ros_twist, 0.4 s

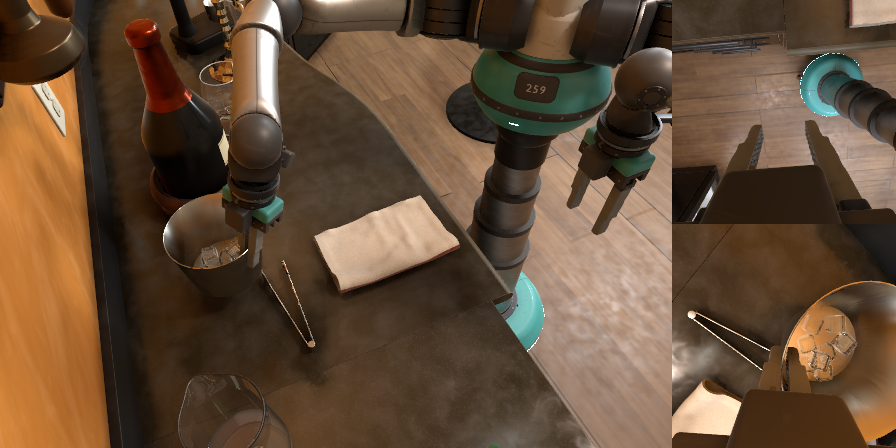R 486 -348 138, 16 -19 -97, -18 -97 16, 5. L 271 117 185, 0 -1 -100, -70 -71 1, 44. Camera 844 13 773, -56 -31 -77, -39 92 -8

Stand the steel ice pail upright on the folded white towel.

right_twist: {linear: {x: -0.140, y: 0.178, z: 0.000}, angular: {x: 0.01, y: 0.00, z: 0.00}}
right_gripper: {position: 0.000}
left_twist: {linear: {x: 0.000, y: 0.000, z: 0.000}, angular: {x: 0.00, y: 0.00, z: 0.00}}
left_gripper: {position: 0.044}
